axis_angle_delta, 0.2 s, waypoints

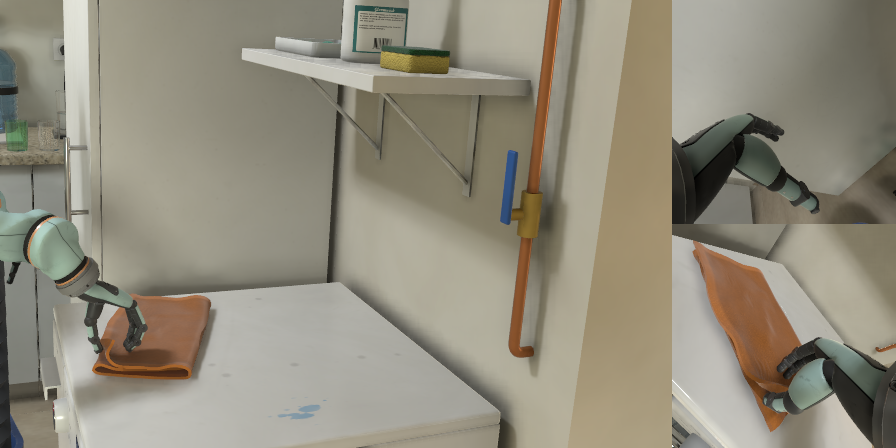R 317 -470 883, 0 0 -100, 100 8 0, 31, tips 13 17 105, 18 61 105, 3 61 105. L 235 239 763, 0 0 -100, -100 0 0, 81, tips 13 10 103, 18 -89 104, 3 -89 105. Camera 156 -1658 1390, 39 89 -25, 92 -39 6

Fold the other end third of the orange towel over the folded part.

right position: -0.3 0.1 0.1; gripper: 3.0; thumb: 0.0 0.0 0.0; index: 0.0 0.0 0.0; middle: 0.0 0.0 0.0
left position: 0.0 0.0 0.0; rotation: -1.00 0.05 -0.05 0.1
